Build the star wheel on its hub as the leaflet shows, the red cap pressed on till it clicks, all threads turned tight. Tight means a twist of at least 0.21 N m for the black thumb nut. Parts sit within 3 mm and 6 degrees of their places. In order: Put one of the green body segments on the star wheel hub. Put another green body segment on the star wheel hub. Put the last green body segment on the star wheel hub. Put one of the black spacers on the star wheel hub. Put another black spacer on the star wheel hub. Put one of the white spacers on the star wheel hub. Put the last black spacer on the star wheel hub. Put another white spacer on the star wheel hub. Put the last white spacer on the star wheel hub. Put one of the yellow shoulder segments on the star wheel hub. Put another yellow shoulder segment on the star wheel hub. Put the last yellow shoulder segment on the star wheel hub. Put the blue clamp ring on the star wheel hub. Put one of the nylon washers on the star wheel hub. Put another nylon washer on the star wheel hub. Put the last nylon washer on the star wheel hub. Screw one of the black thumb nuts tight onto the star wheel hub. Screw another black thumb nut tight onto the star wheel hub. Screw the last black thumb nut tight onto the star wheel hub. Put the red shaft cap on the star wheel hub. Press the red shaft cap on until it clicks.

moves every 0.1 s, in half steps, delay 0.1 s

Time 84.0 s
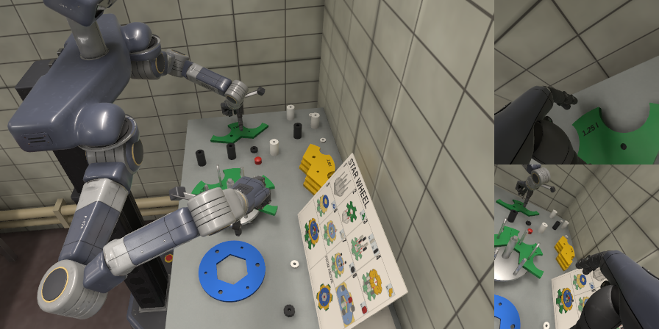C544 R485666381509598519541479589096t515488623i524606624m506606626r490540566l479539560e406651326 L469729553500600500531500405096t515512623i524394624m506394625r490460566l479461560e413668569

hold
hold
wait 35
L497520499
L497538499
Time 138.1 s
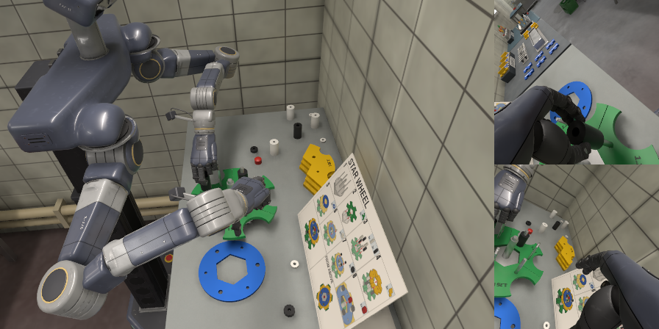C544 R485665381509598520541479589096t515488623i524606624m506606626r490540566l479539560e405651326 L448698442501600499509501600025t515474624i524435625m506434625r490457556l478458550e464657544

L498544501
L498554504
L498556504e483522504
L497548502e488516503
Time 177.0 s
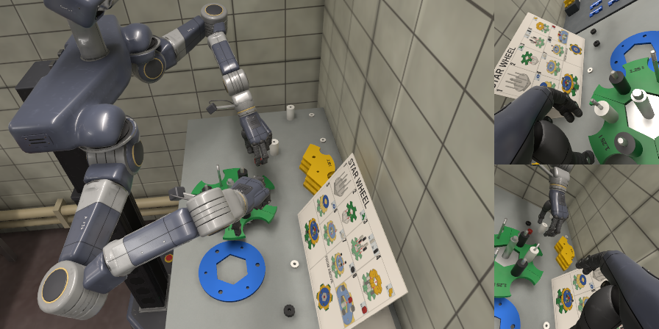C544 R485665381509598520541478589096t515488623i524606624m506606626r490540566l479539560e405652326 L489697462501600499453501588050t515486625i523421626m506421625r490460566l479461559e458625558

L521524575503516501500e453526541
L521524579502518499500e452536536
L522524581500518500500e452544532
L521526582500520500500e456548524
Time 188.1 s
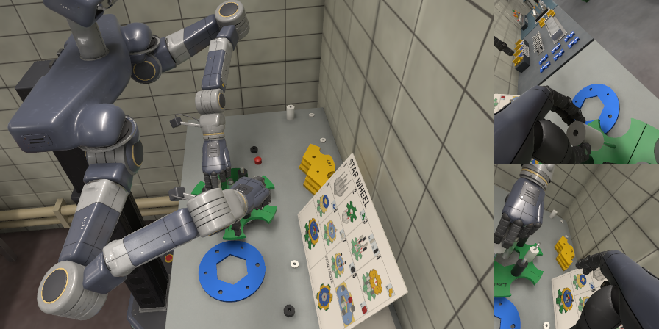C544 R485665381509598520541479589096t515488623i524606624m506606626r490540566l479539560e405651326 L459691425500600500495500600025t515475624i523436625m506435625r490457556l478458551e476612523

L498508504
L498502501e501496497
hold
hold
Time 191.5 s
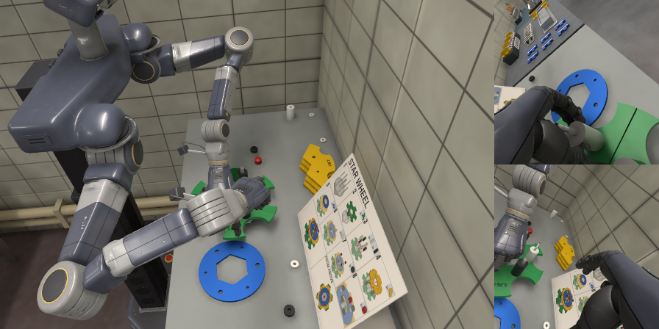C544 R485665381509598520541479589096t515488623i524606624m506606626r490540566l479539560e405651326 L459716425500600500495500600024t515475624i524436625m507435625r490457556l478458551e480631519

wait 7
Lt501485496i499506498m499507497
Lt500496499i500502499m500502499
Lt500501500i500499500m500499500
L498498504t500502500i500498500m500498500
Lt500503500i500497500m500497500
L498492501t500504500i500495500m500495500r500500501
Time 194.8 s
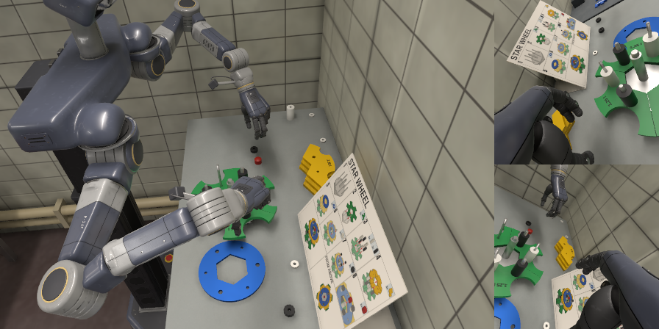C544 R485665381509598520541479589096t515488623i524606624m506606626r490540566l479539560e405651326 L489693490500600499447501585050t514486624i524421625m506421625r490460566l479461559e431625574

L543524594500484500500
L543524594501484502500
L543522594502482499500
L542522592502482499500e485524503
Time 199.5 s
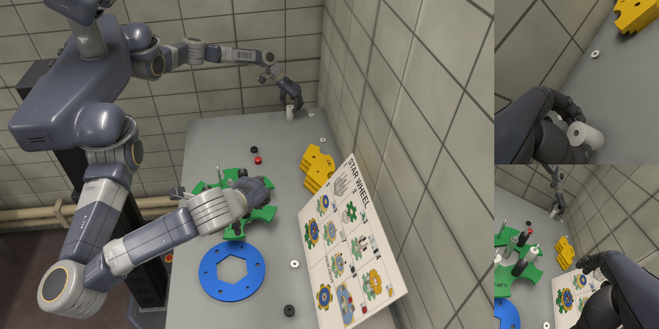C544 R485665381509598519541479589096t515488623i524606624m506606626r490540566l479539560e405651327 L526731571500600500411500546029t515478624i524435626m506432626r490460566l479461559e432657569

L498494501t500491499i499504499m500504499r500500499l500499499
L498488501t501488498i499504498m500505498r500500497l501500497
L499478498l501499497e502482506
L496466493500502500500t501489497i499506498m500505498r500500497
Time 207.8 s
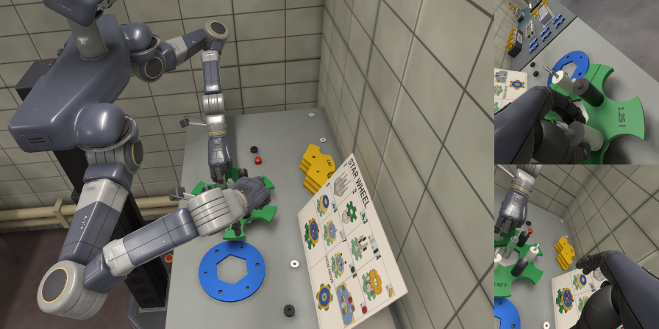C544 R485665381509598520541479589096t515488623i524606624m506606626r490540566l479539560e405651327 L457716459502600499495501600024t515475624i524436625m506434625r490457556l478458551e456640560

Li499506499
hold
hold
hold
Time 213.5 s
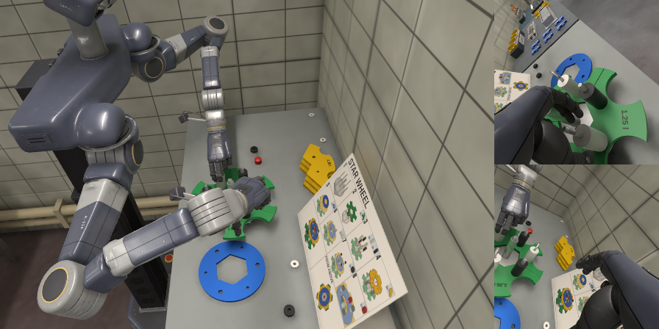C544 R485665381509598520541479589096t515488623i524606624m506606626r490540566l479539560e405651327 L457709459502600499494501600056t515489624i524419626m506419625r490458559l478460553e456635560

L517402518500464500500t500512499r500500502l500500502
L530408531501462502500i500495499
L551434548501462502500r500500502e444450532
L567464561500464500500r500500502l500500502e435468536
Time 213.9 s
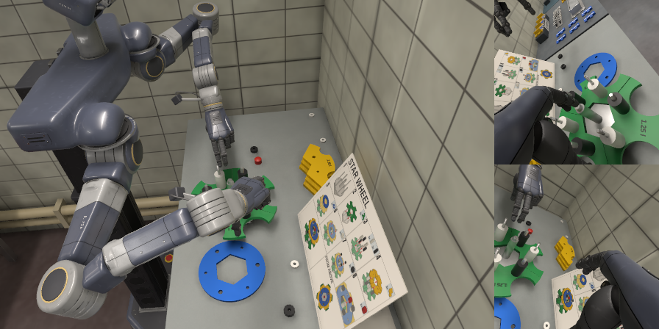C544 R485665381509598520541479589096t515488623i524606624m506606626r490540566l479539560e405651327 L461689463502600500470501595096t515510624i523399626m506397626r490459562l478460556e449624565

L574494569498464501500i500499500e440494530
L577518569498464501500r500500502e455510522
L580534567500464500500l501500501e472518516
L581538562502464499500r500501501e490522507
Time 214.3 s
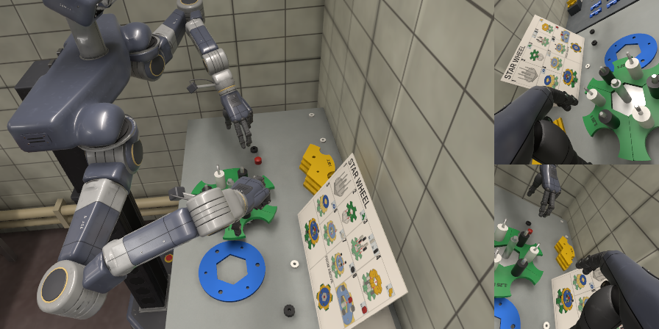C544 R485665381509598520541479589096t515488623i524606624m506606626r490540566l479539560e405651327 L477687477501600500445501584096t515510624i524396625m506397625r490459565l478460558e436621572

L583540550500462500500r500501501e507526500
L587540541500462500500l500501501e525528491
L591540533500464500500e536530486
L595542524500464500500
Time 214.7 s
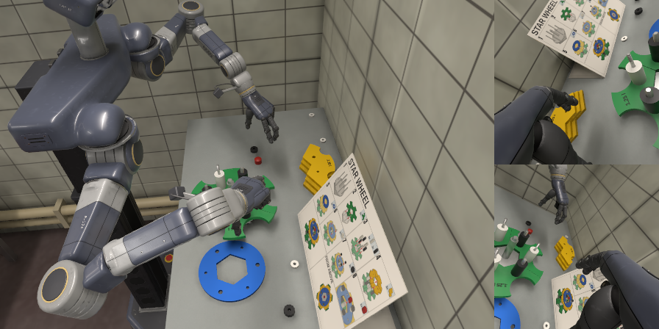C544 R485665381509598519541479589096t515488623i524606624m506606626r490540566l479539560e405651326 L495695489500600500424500565096t515510624i524397625m506397625r490460566l479461559e437627572

L596542511502464499500
L597540501502464499500e565544457
L598538493501464497500e565538453
L599536487499462498500e569538441
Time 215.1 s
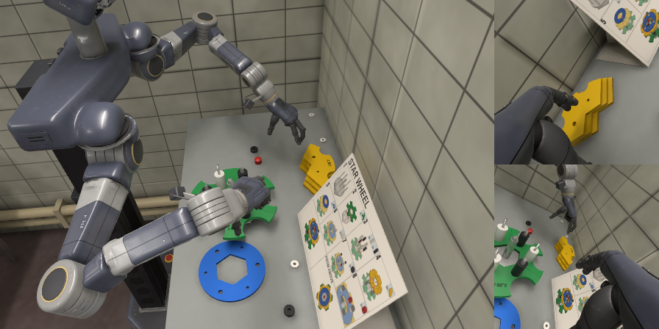C544 R485666381509598519541479589096t515488623i524606624m506606626r490540566l479539560e405651327 L517705492499600500409499542096t515510624i524397625m506397625r490460566l479461560e449636566

L598536486499462498500e565534436
L596538485499464498500e563534428
L586538484501464497500
L569540488501466497500
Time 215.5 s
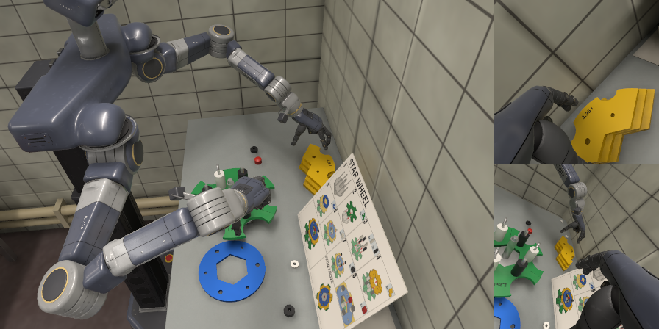C544 R485665381509598519541479589096t515488623i524606624m506606626r490540566l479539560e405651327 L539714490499600500401499515096t515510624i524397625m506397625r490460566l479461560e462643552

L541540492499474498500
L517536496499484498500
L502520499
L497506499502498499500
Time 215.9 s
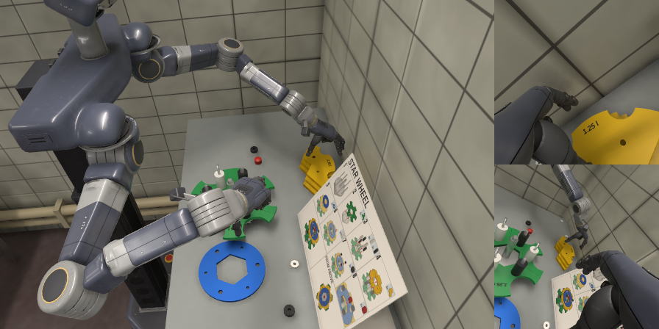C544 R485666381509598520541479589096t515488623i524606624m506606626r490540566l479539560e405651327 L549723488500600499400499495096t515510624i524397625m506397625r490460566l479461560e469650541

hold
hold
hold
hold
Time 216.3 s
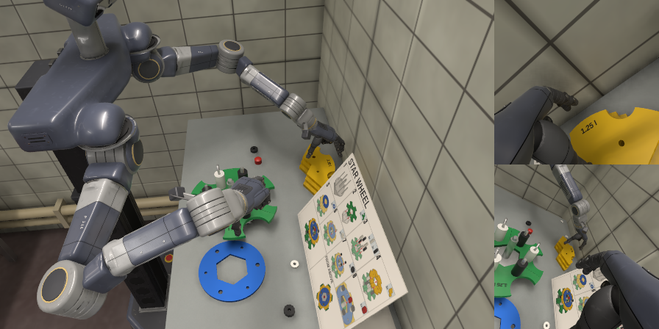C544 R485665381509598520541479589096t515488623i524606624m506606626r490540566l479539560e405651327 L549724488500600500400500495096t515510624i524397625m506397625r490460566l479461560e469650541

hold
hold
L497498502
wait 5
L498502501
L496518501e503506493
L491536501499498498500e500514493
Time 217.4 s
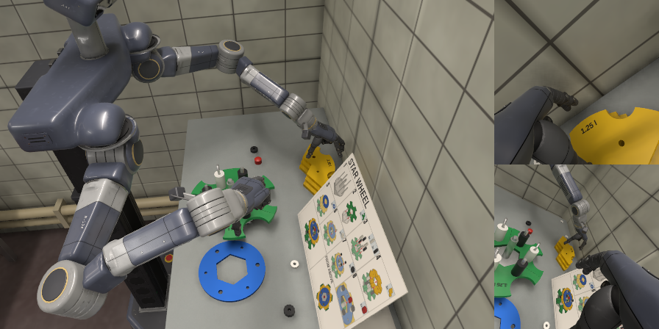C544 R485665381509598520541479589096t515488623i524606624m506606626r490540566l479539560e405651327 L549724488500600500400500495096t515510624i524397625m506397625r490460566l479461560e469650541

L491540501
L494534502
L497526502
L498520501
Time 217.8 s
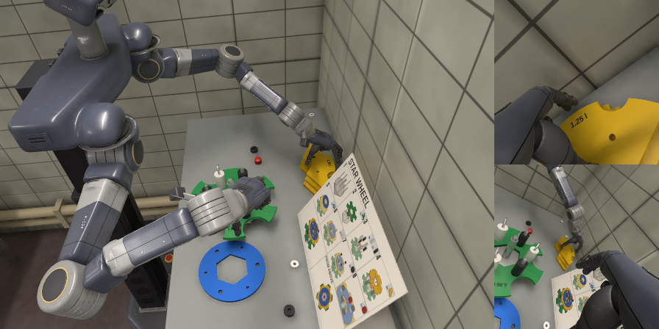C544 R485665381509598520541479589096t515488623i524606624m506606626r490540566l479539560e405651327 L548732488500600500400500494096t515510624i524397625m506397625r490460566l479461560e468654539

L498510501
hold
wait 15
Lt500494501i500503500m500504500
Li500504500
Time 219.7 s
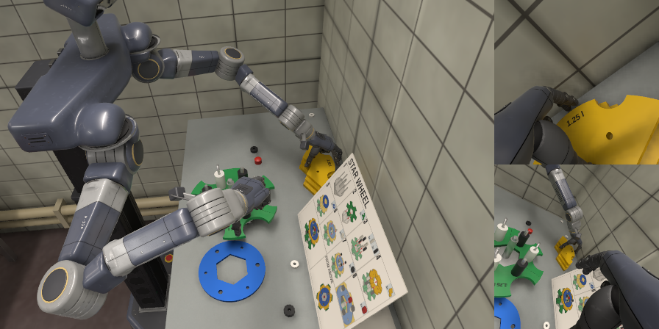C544 R485665381509598520541479589096t515488623i524606624m506606626r490540566l479539560e405651327 L548734488501600500400501494096t515510624i524397625m506397625r490460566l479461560e468656538

Lt500494500i500504500m500505500
Lt500496500i500504500m500505500
Lt500497500i500505500m500505500
Lt500496500i500505500m500505500
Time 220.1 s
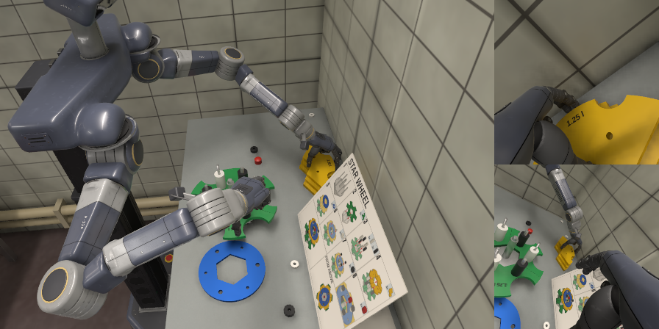C544 R485665381509598520541479589096t515488623i524606624m506606626r490540566l479539560e405651327 L548734488501600500400501494085t515502625i524402626m506403625r490460566l479461560e468656538

Lt500501500i500501500m501500500
Lt500485501i500506501m500506500r500500499l500499499
Lt501468499i499514501m500514499r500500497l501500497
Lt503455495i499521501m499521498l501500497
Li498522501r500500497l501499497
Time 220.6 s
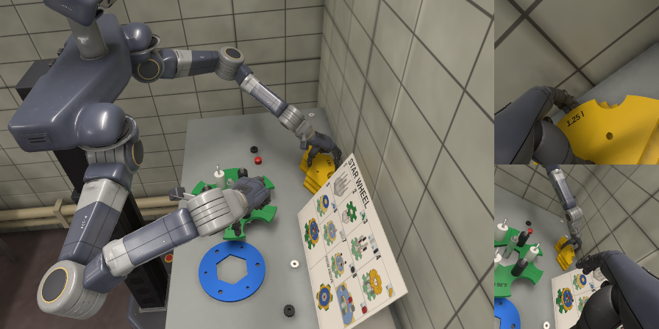C544 R485665381509598520541479589096t515488623i524606624m506606626r490540566l479539560e405651327 L548734488501600500400501494078t515499625i524406626m506405625r490460564l479461558e468656538

L498496501t503457494i498523500m500523497r500500497l501500497
L498490501m500523497l500500498
L498478501r500500497l500500498
L497464502500502500500
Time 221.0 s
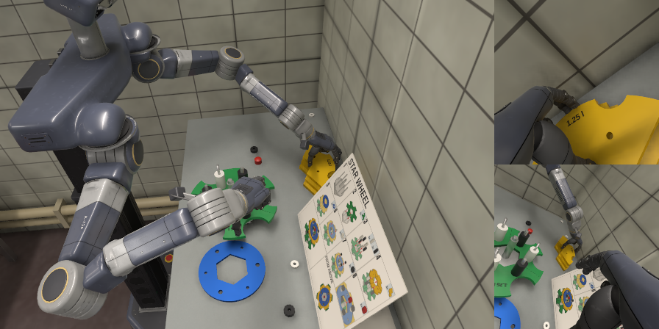C544 R485666381509598520541479589096t515488623i524606624m506606626r490540566l479539560e405651327 L548733488501600500400501494077t515498625i524406626m506406625r491460561l479461555e468655539

L493440500498514501500r500500497l500499498e500464522
L486420497498526501500e494450535
L470412494500532500500e487446542
L455412489500534500500r499499499l500499498
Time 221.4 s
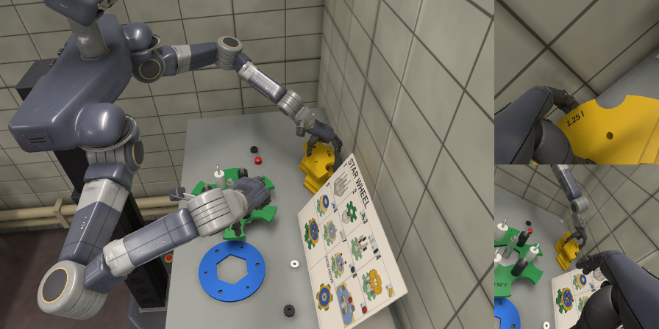C544 R485666381509598520541479589096t515488623i524606624m506606626r490540566l479539560e405651327 L546720487500600499400500507077t515498625i524406626m506406625r491460558l479460553e468648544

L437422484500534500500
L422436480500534500500e473464539
L411450474501534502500r500499499l500499500e470468539
L408462472499534503500e472474533
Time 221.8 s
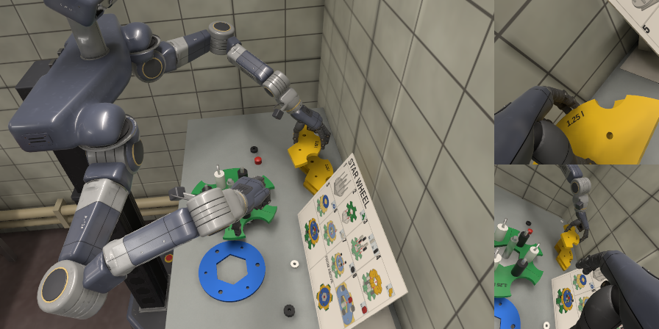C544 R485665381509598520541479589096t515488623i524606624m506606626r490540566l479539560e405651327 L532704483501600500405501532077t515498625i524406626m506406625r490459557l478459551e462639554

L405472469498534501500e474478526
L404476467500534500500r500498499
L404478460501534502500
L409478452499532503500e498486501
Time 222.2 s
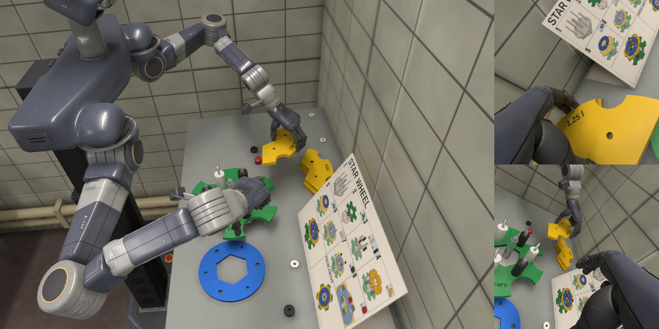C544 R485665381509598520541479589096t515488623i524606624m506606626r490540566l479539560e405651327 L512698476501600500417500555077t515498625i524406626m506406625r490458556l478458551e456634560

L416478445498532501500e509486492
L421478437500534500500e516488485
L426476431500534500500e529490471
L432476425499534503500e538488463
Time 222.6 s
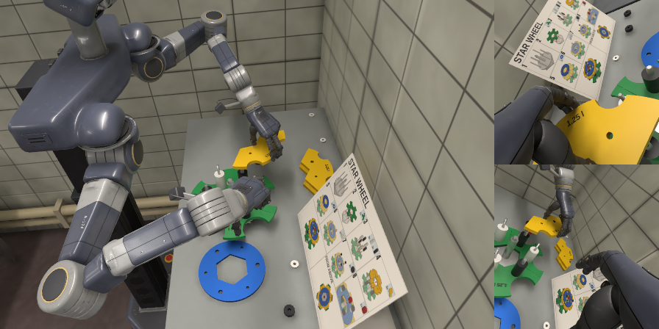C544 R485665381509598520541479589096t515488623i524606624m506606626r490540566l479539560e405651327 L494693463500600500433500575077t515498625i524406626m506406625r490457556l478458551e457631559

L440478420499534503500e547490445
L447478415500534500500e551492435
L450480413500534500500e550494431
L451484410500534500500e549498425
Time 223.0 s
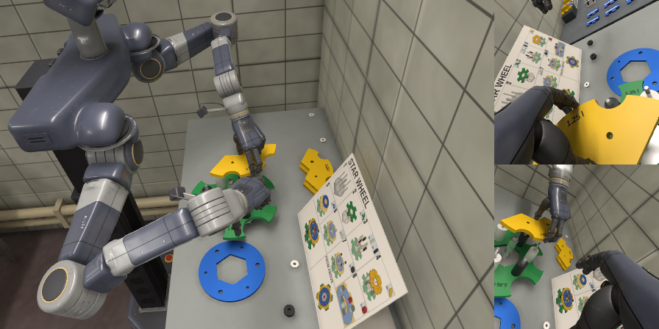C544 R485666381509598520541479589096t515488623i524606624m506606626r490540566l479539560e405651327 L481689445500600500455499589077t515498625i524406626m506406625r490457556l478458551e467629548

L452492409498532501500e544504418
L454504415498532501500e537510418
L462520432499534498500
L473538451499532498500
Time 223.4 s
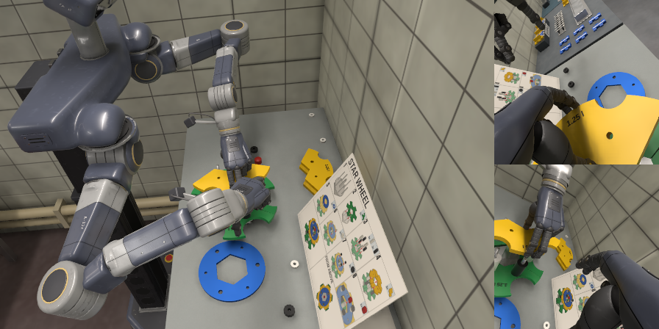C544 R485665381509598520541479589096t515488623i524606624m506606626r490540566l479539560e405651327 L472689425499600500479499598077t515498625i524406626m506406625r490457556l478458551e477629530

L484544475498522501500
L494536494498512501500
L498520504
L498504504499502498500
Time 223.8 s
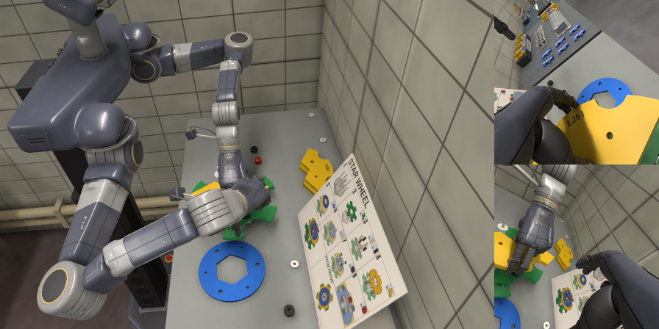C544 R485666381509598520541479589096t515488623i524606624m506606626r490540566l479539560e405651327 L469697420499600500494500600077t515498625i524406626m506406625r490457556l478458551e479636523

hold
Lt501457494i499523500
hold
hold
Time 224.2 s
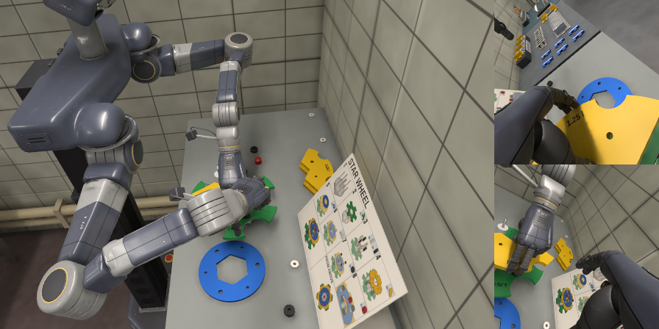C544 R485665381509598520541479589096t515488623i524606624m506606626r490540566l479539560e405651327 L469698420500600500494500600077t515498625i524406626m506406625r490457556l478458551e479637523

hold
hold
Lt503457494l502502504
hold
hold
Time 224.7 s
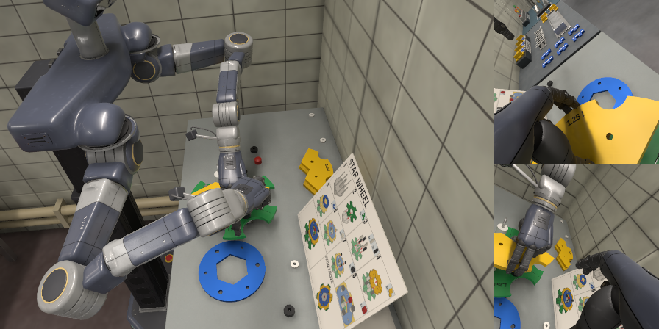C544 R485665381509598520541479589096t515488623i524606624m506606626r490540566l479539560e405651327 L469698420500600500494500600077t514498625i524406626m506406625r490457556l479459552e479637523

Ll501502503
Ll502502503
Ll502502503
hold
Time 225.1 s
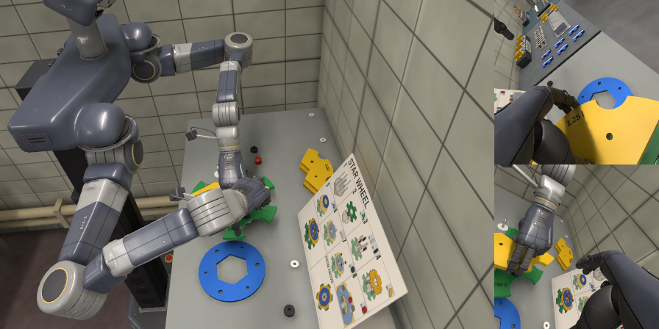C544 R485666381509598520541479589096t515488623i524606624m506606626r490540566l479539560e405651327 L469698420500600500494500600077t514498625i524406626m506406625r490457556l480462557e479637523

hold
hold
hold
hold
L498498504
hold
hold
L497498502
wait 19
L497504502499498503500
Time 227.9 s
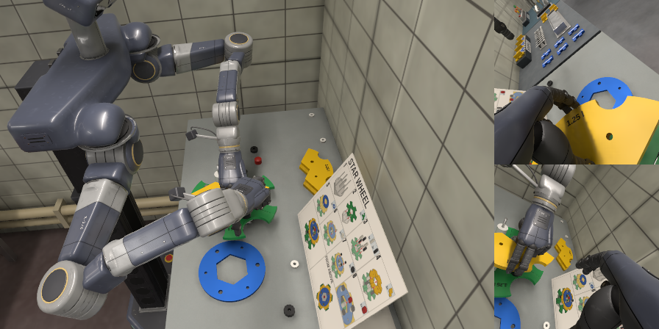C544 R485665381509598520541479589096t515488623i524606624m506606626r490540566l479539560e405651327 L469698420500600500494500600077t514498625i524406626m506406625r490457556l481463558e479637523

L495512503
L495514503499498503500e500504500
L497512502
L498510501
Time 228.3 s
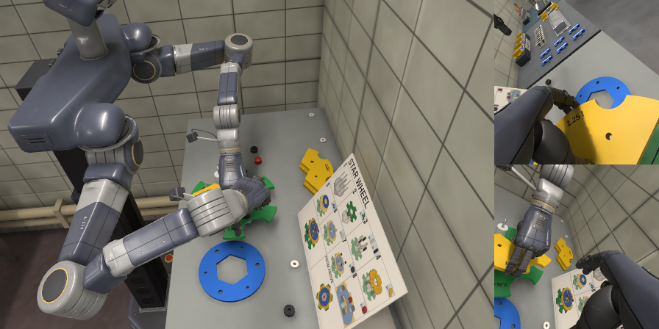C544 R485666381509598520541479589096t515488623i524606624m506606626r490540566l479539560e405651327 L469700420498600500493500600077t514498625i524406626m506406625r490457556l481463558e478638524

L498510501
L497506502
hold
hold
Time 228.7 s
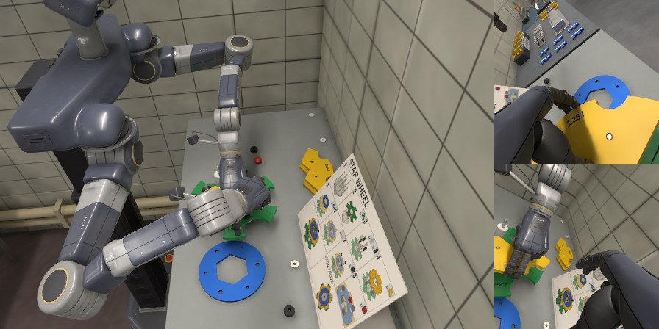C544 R485665381509598520541479589096t515488623i524606624m506606626r490540566l479539560e405651326 L469702420498600500493500600077t514498625i524406626m506406625r490457556l481463558e478639523

hold
hold
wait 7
L498506501
L498512501
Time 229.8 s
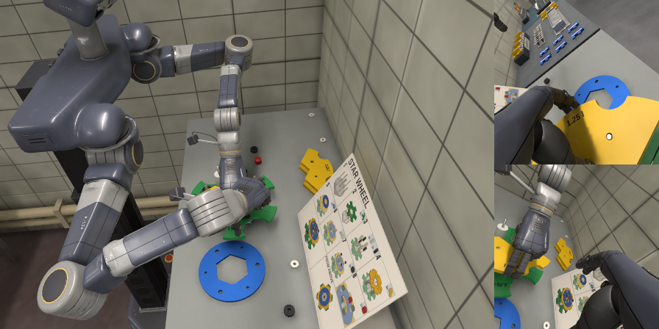C544 R485665381509598520541479589096t515488623i524606624m506606626r490540566l479539560e405651327 L469702420498600499493500600077t514498625i524406626m506406625r490457556l481463558e478639523

L498514501
L498516501
L497518499
L497518499
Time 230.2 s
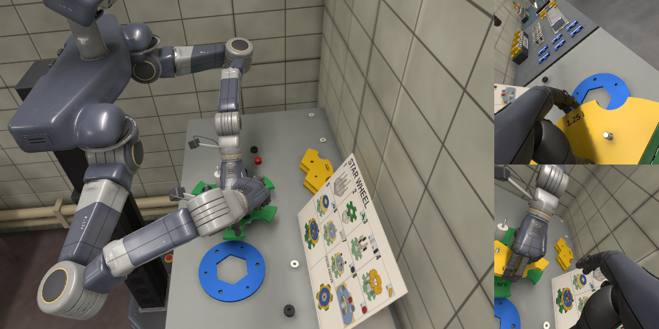C544 R485665381509598520541479589096t515488623i524606624m506606626r490540566l479539560e405651327 L469706420498600500493500600077t514498625i524406626m506406625r490457556l481463558e478641523

L497518499
L497516499
hold
hold
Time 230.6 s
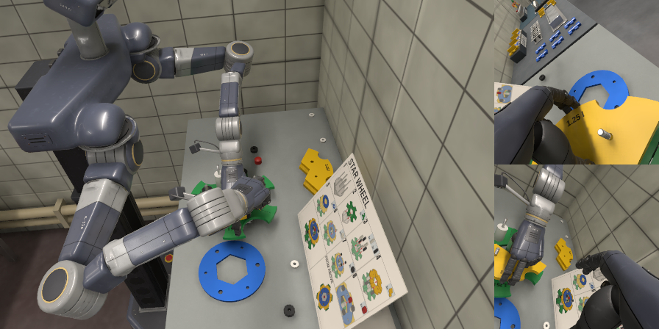C544 R485665381509598520541479589096t515488623i524606624m506606626r490540566l479539560e405651327 L469710420498600500493500600077t514499625i524407626m506406625r490457556l481463558e478644522

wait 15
Lt502462496i499519500m500519498l500501501
Lt501484501i499508501m500508500
Lt500501500i500499500m500499500l500499500
Lt500501500i500498500m500498500l500499499
L497498502t500502500i500497500m500497500
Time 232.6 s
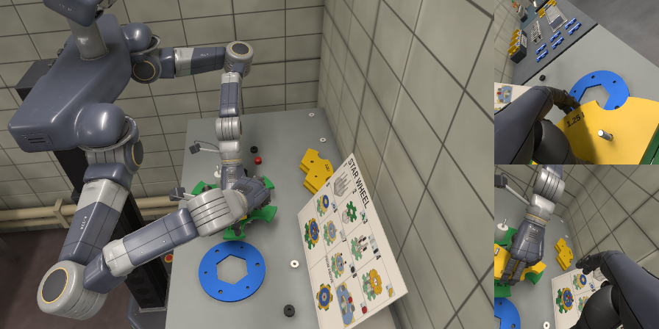C544 R485666381509598520541479589096t515488623i524606624m506606626r490540566l479539560e405651327 L469710420498600500493500600081t514502625i524406626m507406625r490457556l480463558e478644522

L497494502t500502500i500496500m500496500l501500500e502492499
L497474502t501506500i500495500m500492500r500502504l500499501e503478498
L497454507t501506500i500495500
L502434521499494498500i499496500r500502507
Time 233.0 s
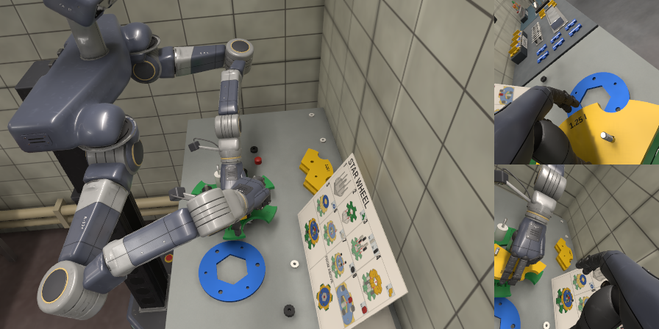C544 R485665381509598520541479589096t515488623i524606624m506606626r490540566l479539560e405651326 L469706420498600500493500600093t514507624i524400626m507399626r490458558l480462558e478642522

L502424539496490498500r500500504l500499501
L504430564494488499500r500500504e475464571
Re503498501 L506444585496488501500i500499500e461468593
L508454595494488499500r500500502e447478602
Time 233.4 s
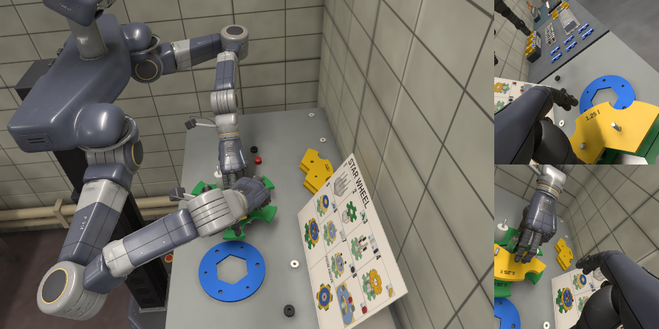C544 R485665381509598520541478589096t515488623i524606624m506606626r490540566l479539560e405651327 L470691430499600496485503599096t515509624i523397625m507397625r490459563l479461560e475634533

L509462597494488499500e434488603
L507466598494488499500r500501501e422492599
L508470600494488499500r500501501e410498595
Re501500497 L508472600497488499500e399504586
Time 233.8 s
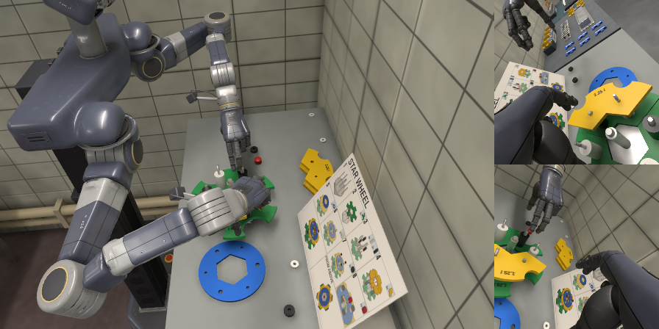C544 R485665381509598520541479589096t515488623i524606624m506606626r490540566l479539560e405651327 L472683451501600492476508597096t515509624i524397625m507397625r490459565l479461560e461631556

L508472600497488499500r500500501e394510575
L508472600496488498500e388514562
L509472602494488499500e385522547
L509472602494488499500e385526537
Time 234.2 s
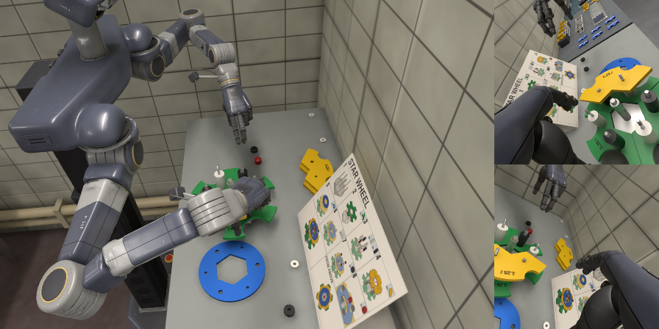C544 R485666381509598520541479589096t515488623i524606624m506606626r490540566l479539560e405651326 L475677473503599488468512594096t515509624i524397625m507397625r490460566l479461560e436633572

L511472600496488498500e397524522
L508472600497488499500e408524513
L509472597496486498500e418518503
L508476588496486498500e431516500
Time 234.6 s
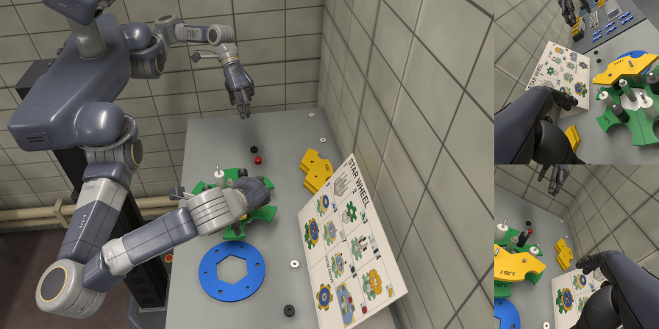C544 R485666381509598520541479589096t515488623i524606624m506606626r490540566l479539560e405651326 L477671495506599485459516590096t515509624i524397625m507397625r490460566l479461560e412638578

L507478577496488498500e446512497
L505484559496488498500
L501488542496488498500
L500494522
